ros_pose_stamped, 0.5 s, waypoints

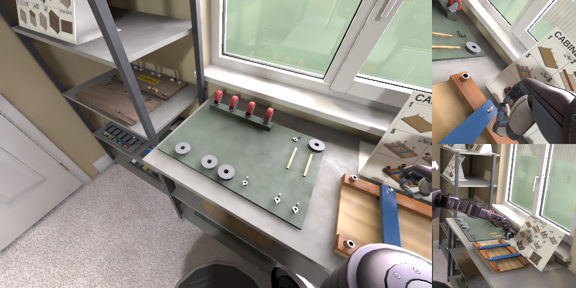R 211 -608 90, 0 1 -100, 86 -50 0, 11, tips 15 23 91, 15 54 92, 5 38 54, -8 35 48, -18 35 44. Base. Head -15 49. Camera 124 -24 553, 64 -17 -75, -26 -97 0
pose: {position: {x: 0.2115, y: -0.6077, z: 0.0896}, orientation: {x: -0.867, y: -0.499, z: -0.001, w: 0.003}}
gripper: {position: 0.0107}
thumb: {thumb_x: 0.0147, thumb_y: 0.0227, thumb_z: 0.0907}
index: {index_x: 0.0148, index_y: 0.0544, index_z: 0.0918}
middle: {middle_x: 0.0055, middle_y: 0.0377, middle_z: 0.0542}
ring: {ring_x: -0.0084, ring_y: 0.0350, ring_z: 0.0482}
little: {little_x: -0.0185, little_y: 0.0348, little_z: 0.0441}
base: {forward: 0.0000, left: 0.0000, turn_left: 0.000}
head: {pan: -0.261, tilt: 0.854}

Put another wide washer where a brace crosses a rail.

pose: {position: {x: 0.2181, y: -0.6012, z: 0.0769}, orientation: {x: -0.864, y: -0.503, z: 0.001, w: 0.000}}
gripper: {position: 0.0000}
thumb: {thumb_x: 0.0150, thumb_y: 0.0270, thumb_z: 0.0887}
index: {index_x: 0.0156, index_y: 0.0489, index_z: 0.0895}
middle: {middle_x: 0.0055, middle_y: 0.0378, middle_z: 0.0542}
ring: {ring_x: -0.0084, ring_y: 0.0351, ring_z: 0.0480}
little: {little_x: -0.0182, little_y: 0.0349, little_z: 0.0442}
head: {pan: -0.259, tilt: 0.854}
